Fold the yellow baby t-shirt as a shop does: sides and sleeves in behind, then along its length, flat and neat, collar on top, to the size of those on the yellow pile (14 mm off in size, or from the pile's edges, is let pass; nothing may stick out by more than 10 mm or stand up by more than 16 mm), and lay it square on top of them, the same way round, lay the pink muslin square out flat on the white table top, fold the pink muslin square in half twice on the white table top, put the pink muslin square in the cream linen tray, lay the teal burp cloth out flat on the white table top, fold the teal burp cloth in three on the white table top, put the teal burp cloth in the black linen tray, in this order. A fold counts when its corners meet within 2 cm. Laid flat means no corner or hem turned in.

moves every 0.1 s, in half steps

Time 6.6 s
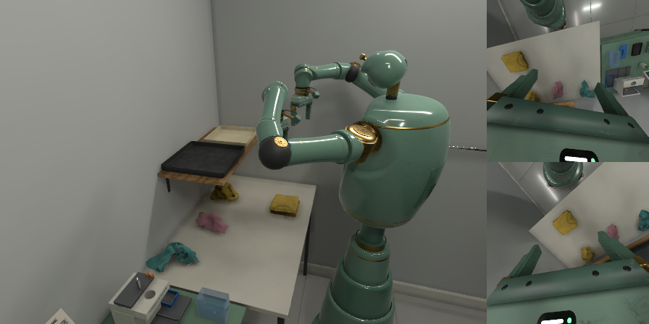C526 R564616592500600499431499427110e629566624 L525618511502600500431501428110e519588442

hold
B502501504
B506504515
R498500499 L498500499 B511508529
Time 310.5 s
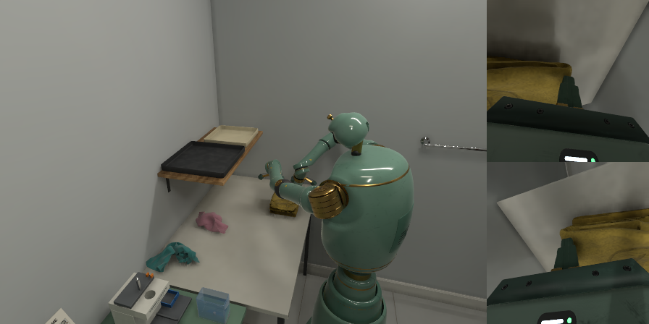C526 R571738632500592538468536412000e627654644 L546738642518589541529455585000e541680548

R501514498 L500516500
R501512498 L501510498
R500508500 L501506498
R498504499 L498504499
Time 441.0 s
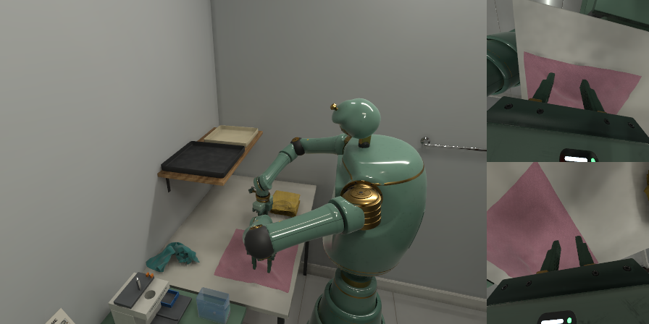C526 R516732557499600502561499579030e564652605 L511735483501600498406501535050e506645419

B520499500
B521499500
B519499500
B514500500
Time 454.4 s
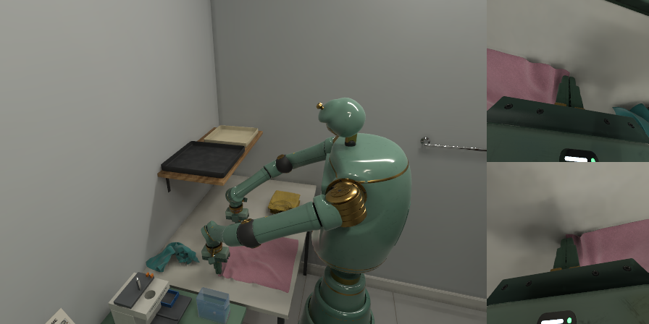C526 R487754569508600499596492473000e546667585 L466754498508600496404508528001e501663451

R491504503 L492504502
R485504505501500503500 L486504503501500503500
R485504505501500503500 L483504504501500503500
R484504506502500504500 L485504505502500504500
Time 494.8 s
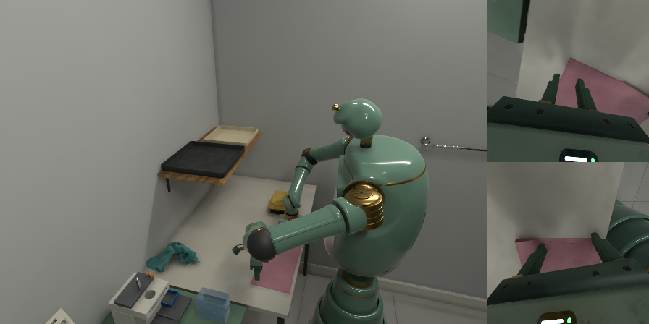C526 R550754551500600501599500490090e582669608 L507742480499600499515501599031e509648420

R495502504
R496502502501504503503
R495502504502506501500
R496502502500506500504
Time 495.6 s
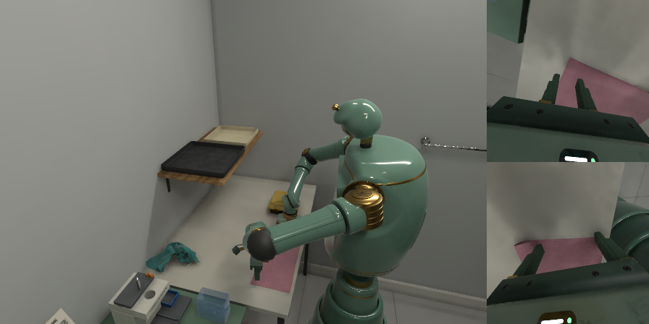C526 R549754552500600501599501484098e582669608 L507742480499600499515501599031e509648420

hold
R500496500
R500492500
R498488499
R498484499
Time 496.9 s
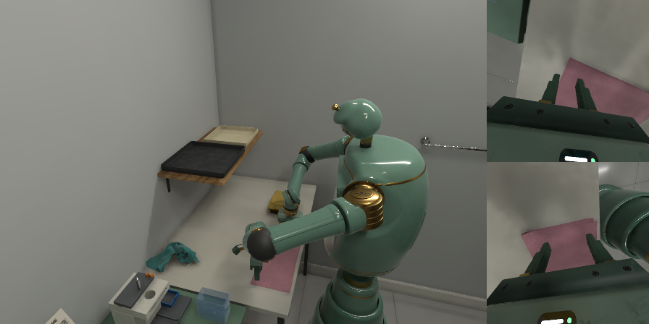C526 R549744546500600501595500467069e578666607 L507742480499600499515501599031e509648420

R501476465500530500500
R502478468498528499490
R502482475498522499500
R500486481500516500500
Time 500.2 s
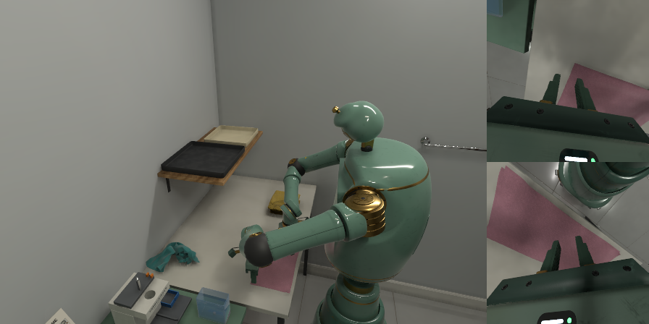C526 R543738509502600500547499412030e560670578 L504743477500600500521500598029e507649416

R493500455500530500500 L496500509501506498500
R493500455500528500500 L497500508
R495500456502528501500 L497500508501504498500
R494500458502528501500 L497500508501504498500
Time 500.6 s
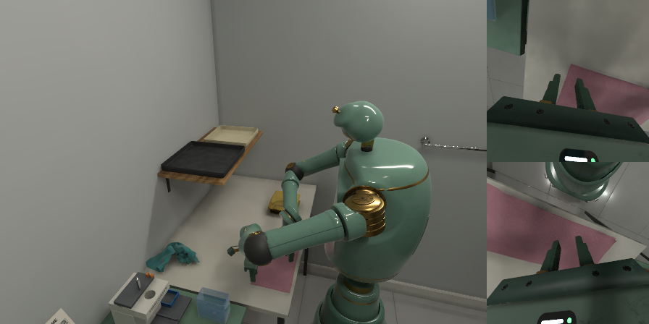C526 R542739500502600501526500403030e556670569 L503743479501600501524499597029e507650417

R493502460502530501500 L497500508502504501500
R494504458502530501500 L498500506502504501500
R495506456502530501500 L500500504501504498500
R494506458502528501500 L501500503501504498500
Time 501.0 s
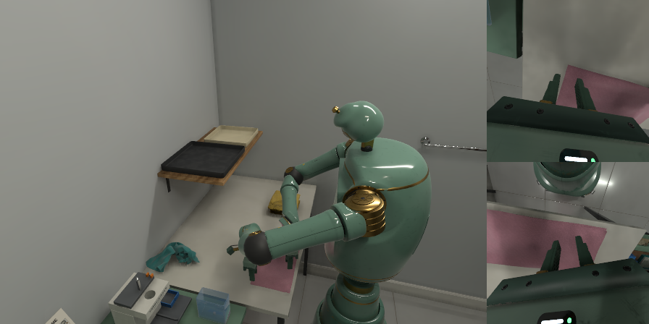C526 R540739492502600502507502400030e553671559 L503743480502600502527498596029e507650418

R494506461502528501500 L501500503
R494506461502526501500 L501500503500502500500
R496506462502524501500 L501502503503502499500
R496508466502520501500 L502506501503502499500
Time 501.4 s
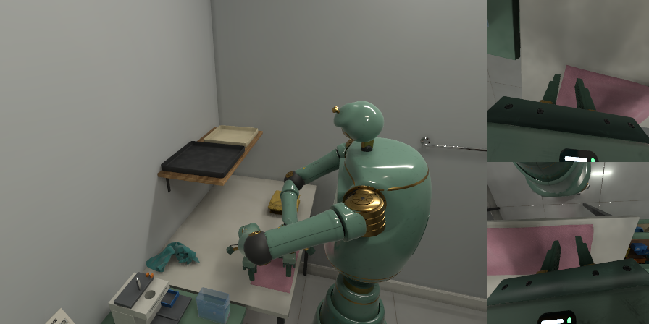C526 R539741483502600503487504401030e552672549 L503743481502600502529497596029e507651418

R493508470500518500500 L501506498
R494508472500514500500 L500508500502502501500
R496508476500512500500 L500508500503502499500
R496510481502508501500 L502508501
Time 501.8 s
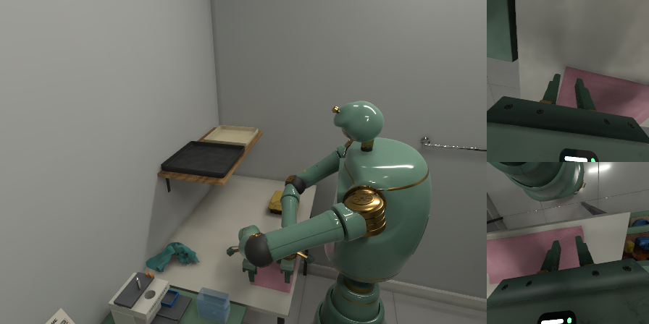C526 R538743476503600504473505404030e553673542 L503745481503600504530495595029e507652418

R496510483502504501500 L502508501503502499500
R495512485502502501500 L502510501
R495514485502502501500 L502510501
R496514488502502501500 L502508501
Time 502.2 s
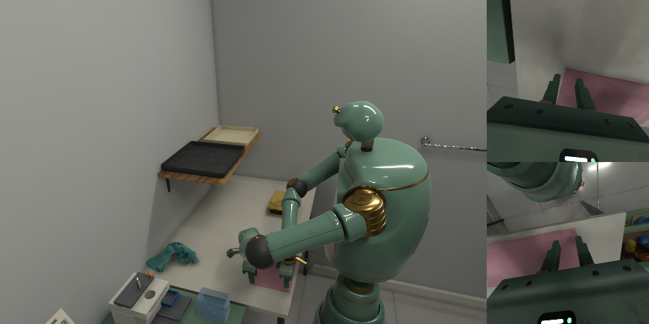C526 R536746473503600506471506405030e554674537 L503747481503600505531494595029e508654418

R498514489502502501500 L500506500
R498512492 L500504500503502499500
R498508492 L500504500
R500504496500500500500
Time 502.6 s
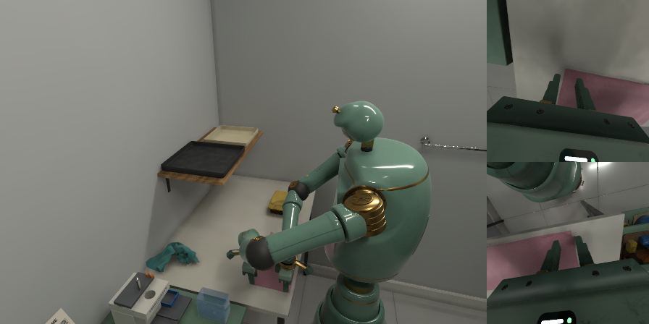C526 R536749471502600506470507405030e555675534 L503749481504600506532493594029e508655418

hold
L502498501
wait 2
R499502502 L502502501
R497506501 L502506501
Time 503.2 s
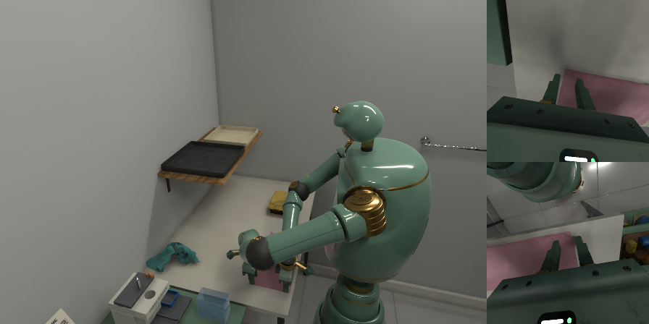C526 R536749471503600506470507405030e555675534 L503749481504600506532493594029e508655418

R497508501500502500500 L502510501
R497510501 L502512504
R499510502 L502512504
R499510502 L502510501499498502500
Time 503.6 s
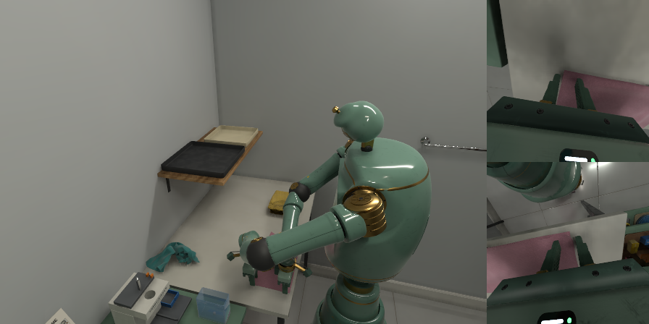C526 R535751471503600507469507405030e556676533 L503751482504600506532493594029e508657419

R500510500 L502508501
R501508498 L502508501500500500500
R501508498 L500508500
R500506500 L500508500
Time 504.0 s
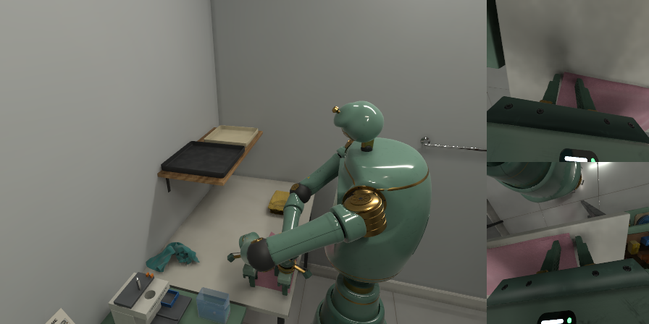C526 R535754471503600507469507405030e556677532 L503753482503600506532493595029e509658420

hold
hold
hold
R500502500
R500504500 L500502500
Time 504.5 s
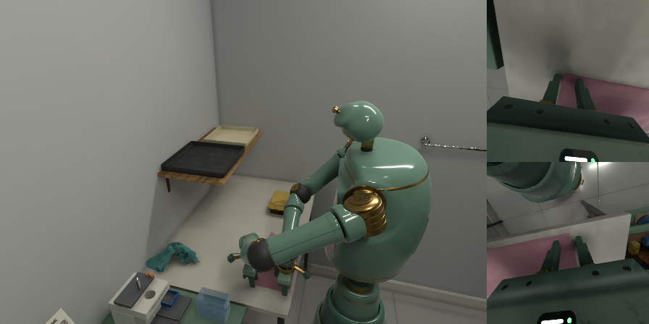C526 R535754471503600506469507405030e557677532 L503754482503600506532493595029e509658420

R503504499 L500504500
L502506501
R502506501503500499497 L502506501500500500497
R503506502 L502506501500500500507
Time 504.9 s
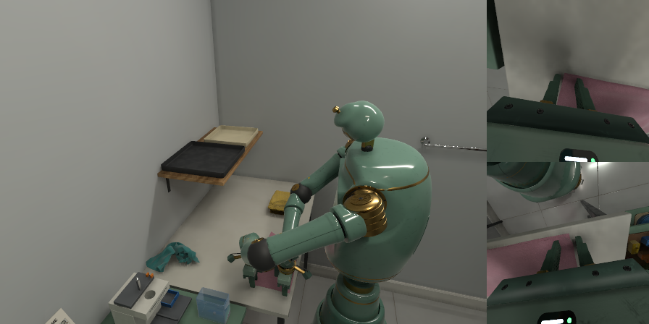C526 R535754471502600507469507405029e557677532 L503754482503600505531494595027e509658420

R502504504501500498494 L503504507501500498506
R503504507 L505504508
R502504508500500500496 L505502510503502499506
R503504509 L505502510
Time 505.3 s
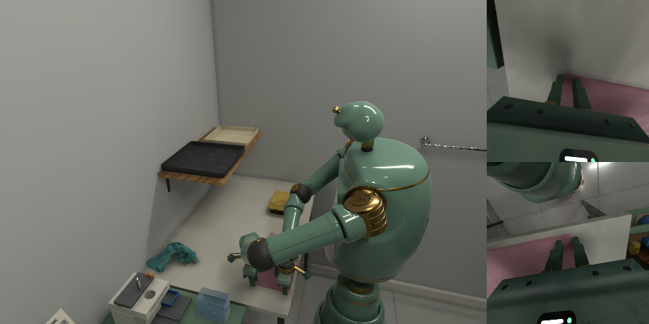C526 R535754471503600506469507405020e557678533 L504754482503600505531494595020e509659421

R503504509503500499494 L505502508501500498504
R503504509503500499500 L503502507501500498500
L502504504501500498515
hold
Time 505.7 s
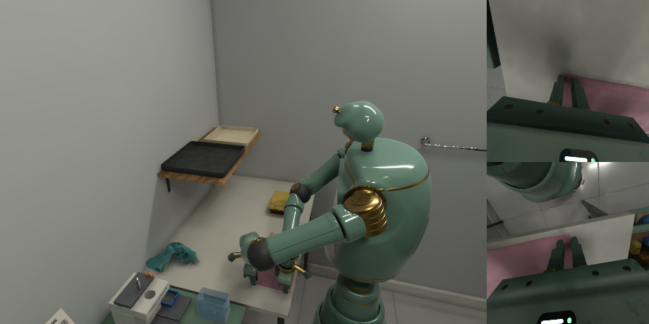C526 R536754472503600507469507405015e557678533 L504754483503600505532494595015e509659422

L499504497500500500488
L499504497
R501504503501500498504
R501506503500500500500
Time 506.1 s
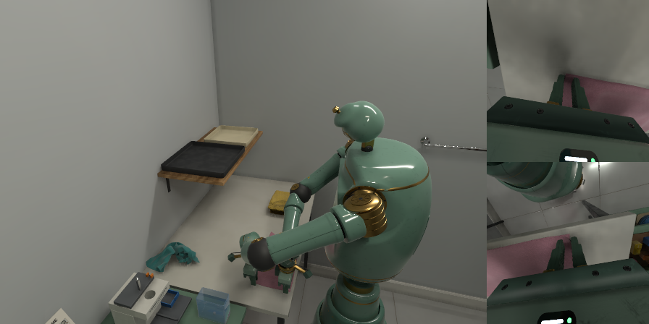C526 R536754473503600507469508405018e556678534 L504754483503600506532494595016e509659421

hold
hold
hold
R499504502 L502502504500500500503
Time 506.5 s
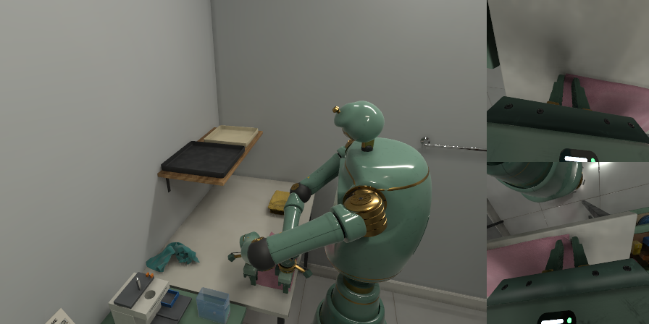C526 R536754473503600507469507405018e556678534 L504754483503600505532494595016e509659421

R499504502500500500505 L502502504500500500507
L501502506
R499504502500500500505 L501502506502500501503
L501500506
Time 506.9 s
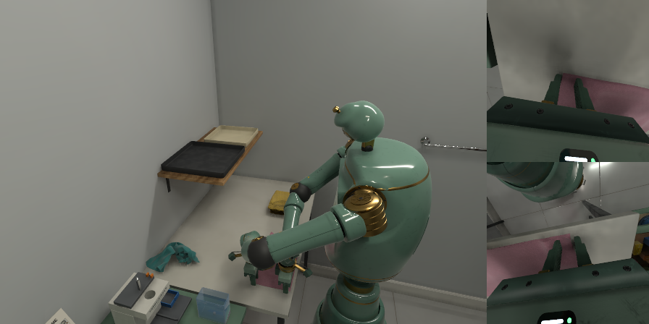C526 R536754473503600507469507405026e556678535 L504754484502600505531494595026e509659422

L501500503502502501497
R497504501497500501500 L501502503500500500490
R497506501496500502500 L501502503497500501505
R498506499496500502500 L500504500494500501509
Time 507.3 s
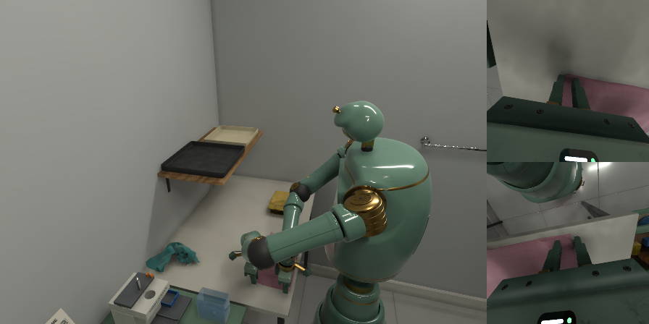C526 R536754473503600505470506405026e556678536 L504754485502600505532495595027e509659423

R498506499496500502500
hold
R499506502 L498504499
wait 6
L498506499
hold
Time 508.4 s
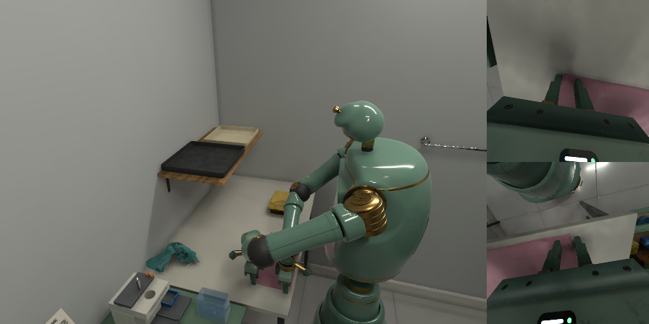C526 R536754473502600503470504405026e556678537 L504754485502600503532497595025e509659424

R499506502500500500496 L498506499499500502495
R500504504 L499506502
R500504504498502499495 L501506503500500500490
R501506506 L502506504
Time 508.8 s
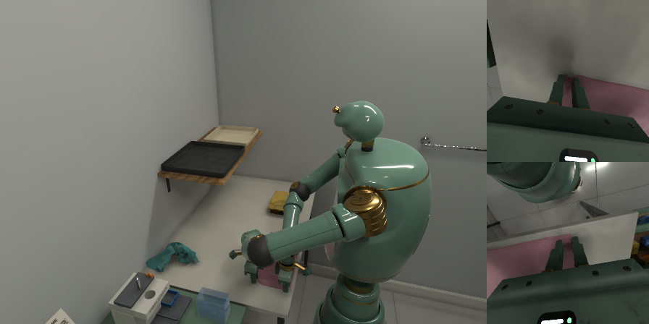C526 R536754474502600503469504405018e556678537 L504754485501600503532497595016e509659425

R501506506499500502494 L502504504498500499497
R503506507 L502506504
R503506507 L502506501500500500500
R501506506
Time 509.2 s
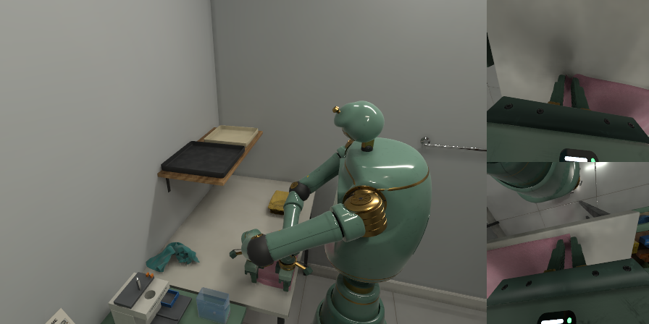C526 R536754474501600503469503405013e556678538 L505754486501600503532497595014e509659425

R500500500 L500500500
hold
R500500500500500500504
hold
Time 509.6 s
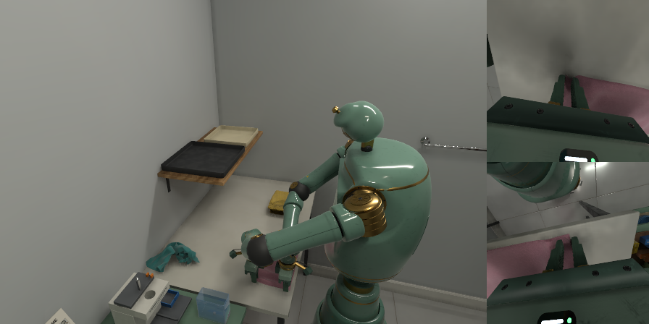C526 R536754474502600503469503405017e556678538 L505754486501600503532497595013e508659425

R500500500500500500497
hold
R500500500500500500503
R501494498497500501500
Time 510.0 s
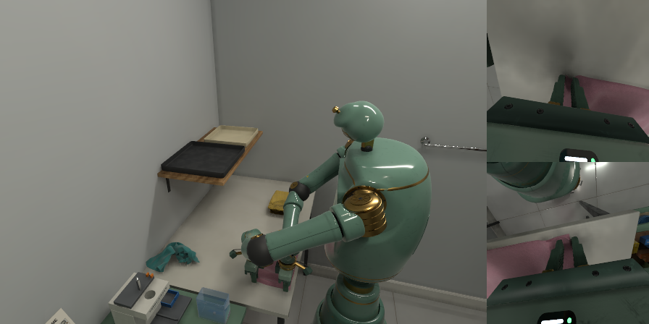C526 R536754474502600503469503405017e556678538 L505754486501600503532497595013e509659425

R501490498
R500488500
R502490501497500501505
R502494501
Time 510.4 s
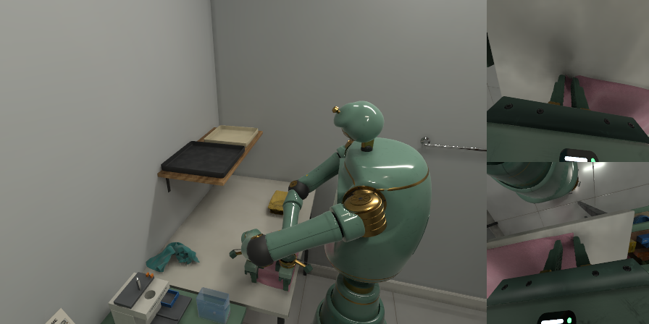C526 R536752474501600500469501405022e556678540 L505754486501600503532497595013e509659425

R502496504500500500506
R501498506
R503498507500500500506
R503498507
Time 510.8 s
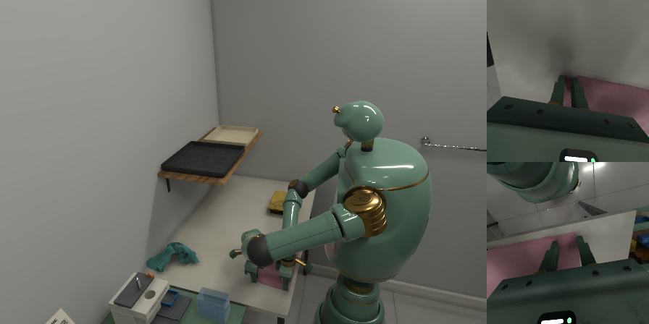C526 R536751476501600501469501405034e556678541 L505754486501600503532497595013e509659425

R502500504
R502502501
R500506500
R500510500 L500500500
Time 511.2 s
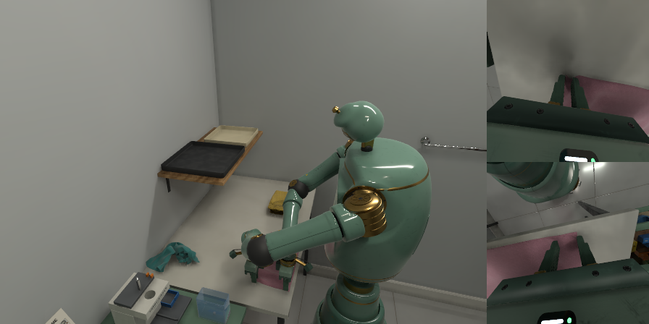C526 R536752476501600501469501405034e556678542 L505754486501600503532497595013e509659425

R501512498
R501510498
R500508500
R502504501
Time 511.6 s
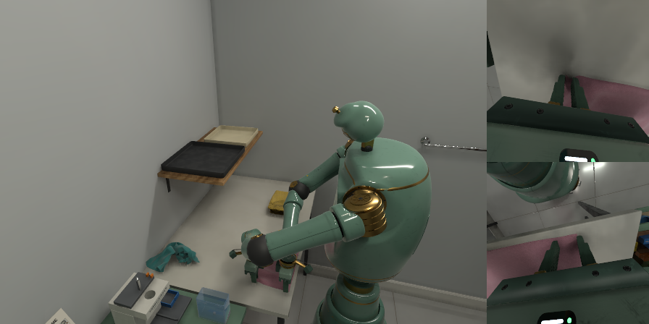C526 R536754476501600501469501405034e556679541 L505754486501600503532497595013e509659425

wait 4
R502504501
R502506501
hold
R502506501501500498494
R502506504
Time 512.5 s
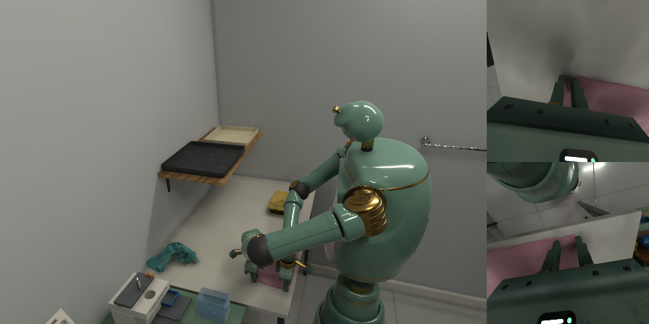C526 R536754476501600500469501405028e557679541 L505754486501600503532497595013e509659425

R503506507501500498496
hold
R503506507500500500495
R503506509
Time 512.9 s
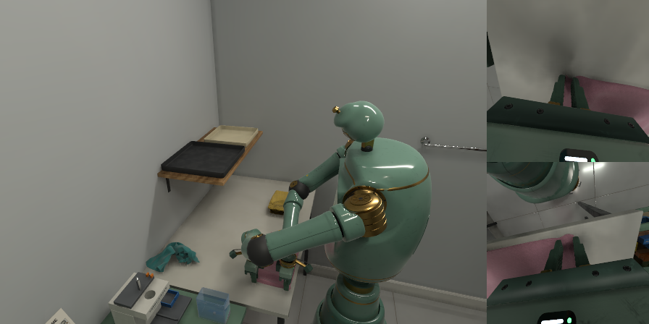C526 R537754476501600500470500405021e557679542 L505754486501600503532497595013e509659425

R503506509503502499496
hold
R503506507501500498495
R503506509
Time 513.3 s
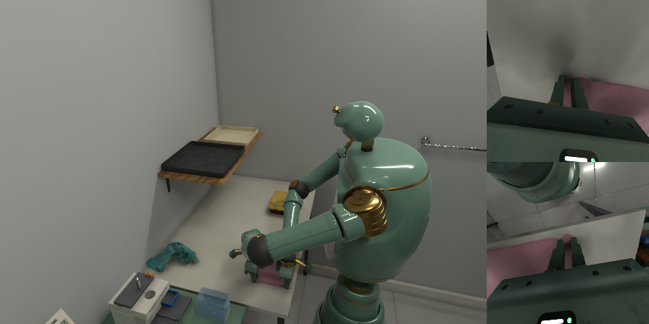C526 R537754477501600500469501405013e557679543 L505754486501600503532497595013e509659425

hold
R503508507
hold
hold
R502508504500500500504
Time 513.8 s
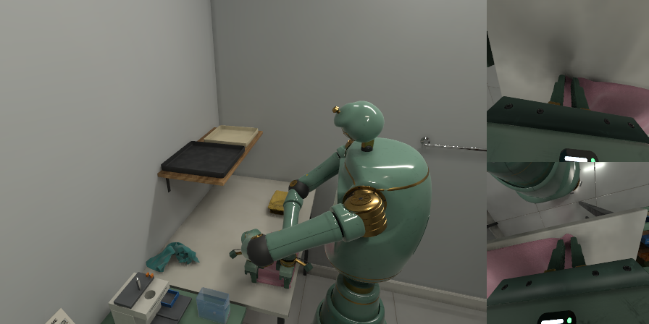C526 R537754478501600500469500405013e557679544 L505754486501600503532497595013e509659425

hold
R502506504503500499497
L500502500
L500504500
